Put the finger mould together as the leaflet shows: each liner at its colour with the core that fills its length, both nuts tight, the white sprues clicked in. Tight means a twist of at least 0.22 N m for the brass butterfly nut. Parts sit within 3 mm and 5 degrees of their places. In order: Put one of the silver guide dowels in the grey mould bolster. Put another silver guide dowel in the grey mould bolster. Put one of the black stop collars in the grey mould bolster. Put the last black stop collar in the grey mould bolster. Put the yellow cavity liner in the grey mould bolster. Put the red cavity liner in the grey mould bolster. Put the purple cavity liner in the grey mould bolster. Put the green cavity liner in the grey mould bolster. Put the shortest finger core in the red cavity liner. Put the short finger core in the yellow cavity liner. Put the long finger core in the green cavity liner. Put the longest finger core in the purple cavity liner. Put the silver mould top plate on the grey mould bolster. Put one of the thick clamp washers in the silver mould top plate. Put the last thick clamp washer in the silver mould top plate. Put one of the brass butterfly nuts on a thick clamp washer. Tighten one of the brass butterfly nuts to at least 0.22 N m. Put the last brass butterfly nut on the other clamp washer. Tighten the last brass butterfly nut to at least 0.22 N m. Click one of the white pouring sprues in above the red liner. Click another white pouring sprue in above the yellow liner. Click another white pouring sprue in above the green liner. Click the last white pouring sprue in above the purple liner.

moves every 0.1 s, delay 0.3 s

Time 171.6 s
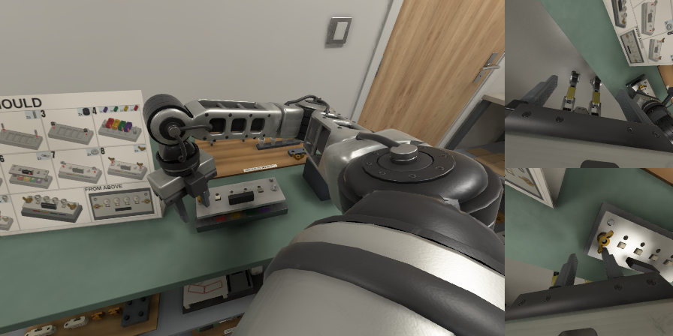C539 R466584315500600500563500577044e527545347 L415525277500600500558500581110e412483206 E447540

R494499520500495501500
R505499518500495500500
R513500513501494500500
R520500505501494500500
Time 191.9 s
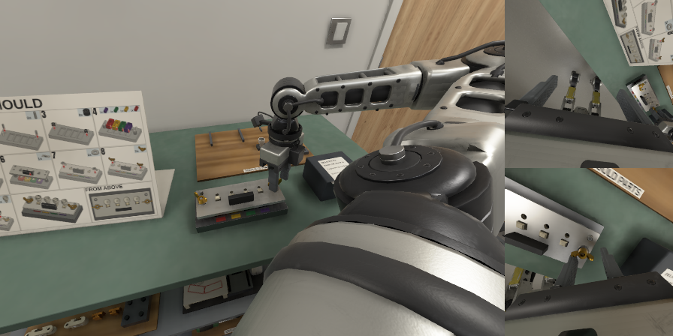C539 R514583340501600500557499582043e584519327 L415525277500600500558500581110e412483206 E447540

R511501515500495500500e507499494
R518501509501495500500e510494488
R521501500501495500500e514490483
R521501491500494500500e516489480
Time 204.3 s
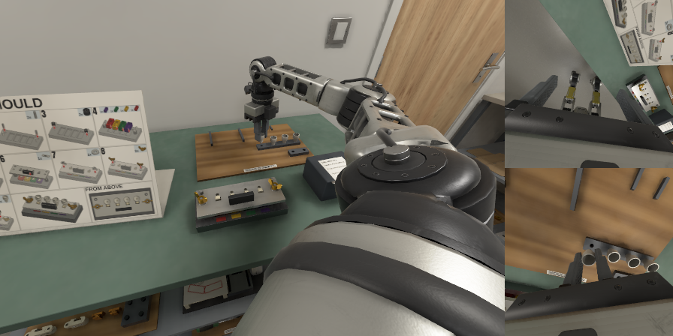C539 R505584396500600500570500572023e556536345 L415525277500600500558500581110e412483206 E447540

R482493461499482500500
R482497459500482500500
R481499458500482500500
R482500458499481500500
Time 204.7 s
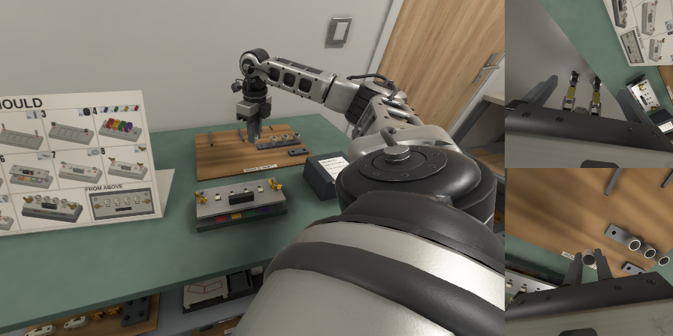C539 R499578381500600500554500584023e559534344 L415525277500600500558500581110e412483206 E447540

R482500457499481500500
R480500456499482500500
R478501455499482500500
R478501456499482500500
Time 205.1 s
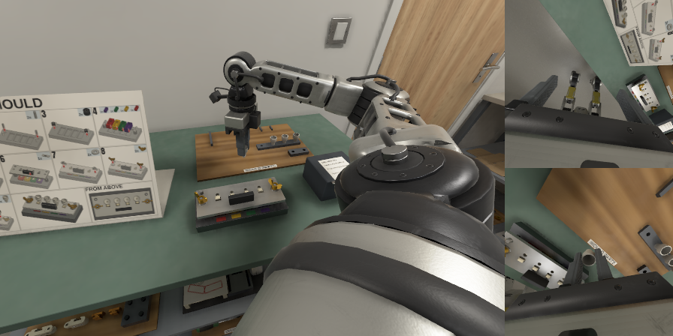C539 R491577363500600501528499596023e560534343 L415525277500600500558500581110e412483206 E447540

R480501459500482500500
R484502463500485500500
R488504469499489500500
R492504480
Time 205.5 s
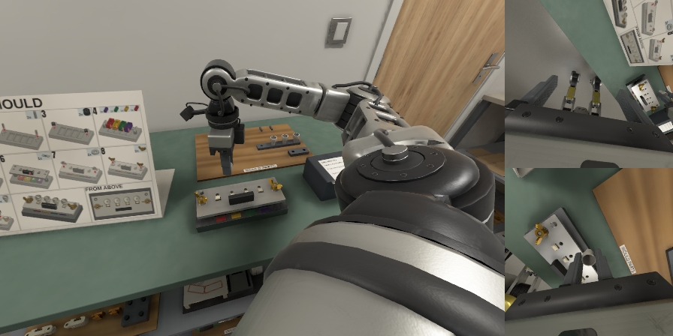C539 R482578343500600500500500600023e554538345 L415525277500600500558500581110e412483206 E447540

R496504491e494501501
R499502497500500500500e500497501
hold
R500500500
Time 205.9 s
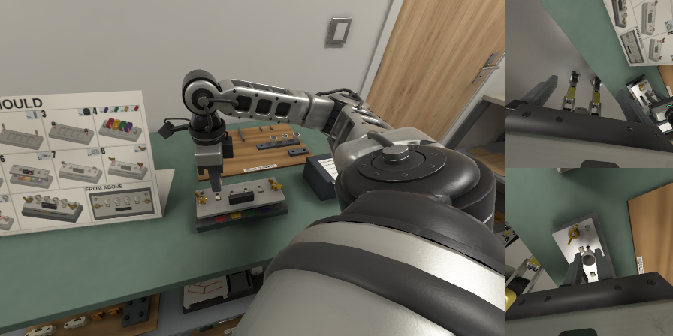C539 R478579331500600500487500599023e546541347 L415525277500600500558500581110e412483206 E447540

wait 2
R499501501
R497502502499500501500
R497504502
R499505501499500500500
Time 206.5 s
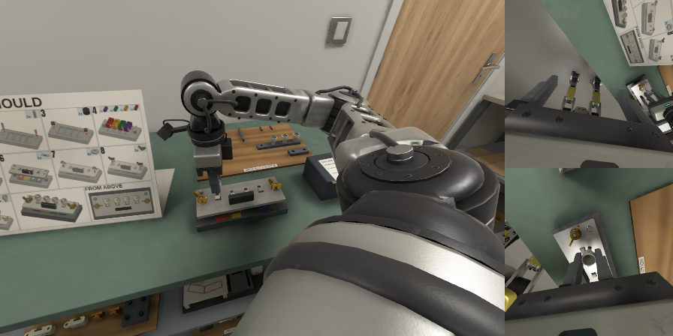C539 R478579331500600500487500599023e546540347 L415524277500600500558500581110e412483206 E447540

R501506500
R501506500
R501506500
R501508500
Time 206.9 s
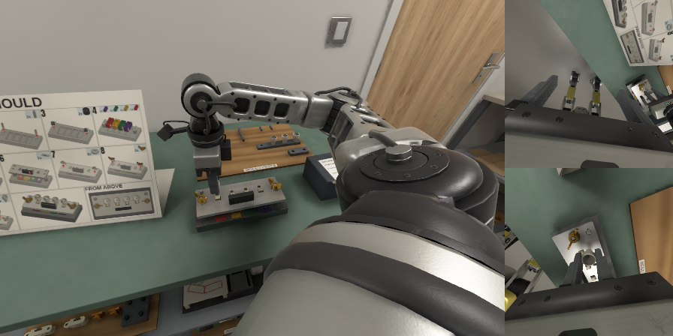C539 R477581332500600499487501599023e546541347 L415524277500600500558500581110e412483206 E447540

R501511500
R500509500
R500500501
R500500500
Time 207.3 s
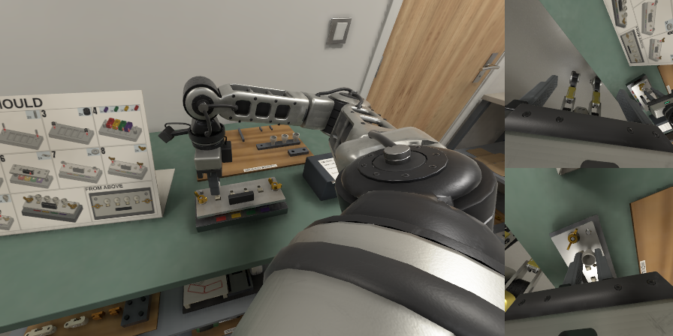C539 R477582332499600499487501599023e547541347 L415524277500600500558500581110e412483207 E447540

hold
R500501499
hold
hold
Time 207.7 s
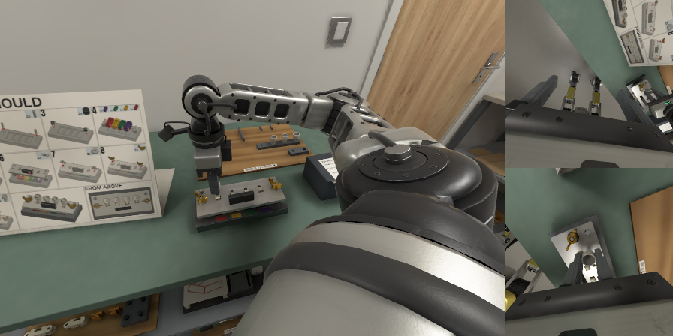C539 R477581332500600499487501599023e546541347 L415524277500600500558500581110e412483206 E447540

R500500500
R499498500
R499497500
R500498499
R501500499
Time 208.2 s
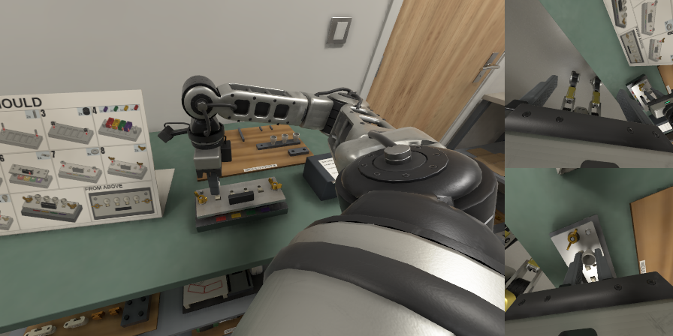C539 R477581332500600499487501599023e546541347 L415524277500600500558500581110e412483206 E447540

R501503499
R500505500
R500506500
R500507500
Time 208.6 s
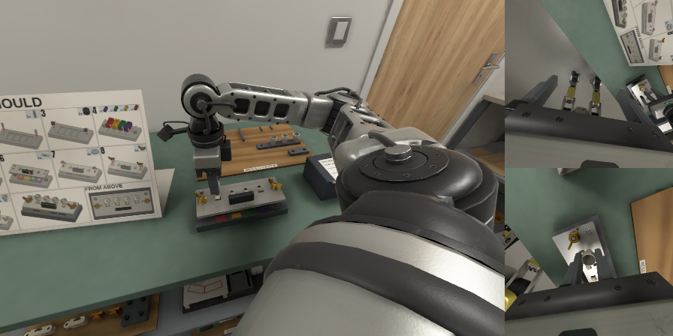C539 R477581331500600499487501599023e546541347 L415524277500600500558500581110e412483206 E447540

R500510501500500499500
hold
R500501501500500500500
R499501500
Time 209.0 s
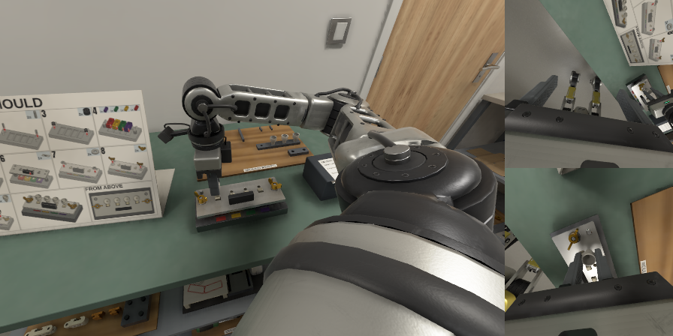C539 R477582332500600499487501599023e546541347 L415524277500600500558500581110e412483207 E447540

R499501500500500500500
hold
hold
hold
